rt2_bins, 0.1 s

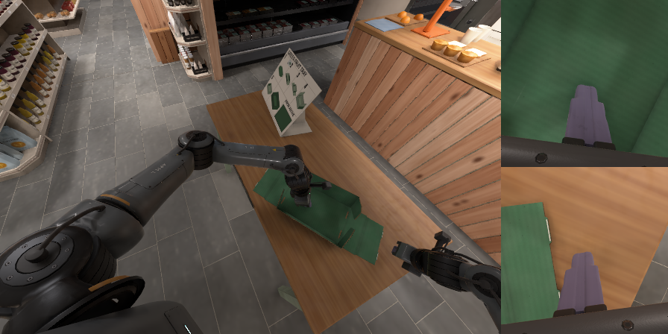R 614 -300 37, 37 3 -93, 15 -99 3, 0. L 564 33 19, 18 -39 -90, -90 -43 0, 0. Base. Camera 213 46 706, 40 36 -84, 66 -75 0

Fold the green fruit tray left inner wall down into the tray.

0 128 127 126 128 128 128 146 128 128 128 128 128 128 252 128 128 128
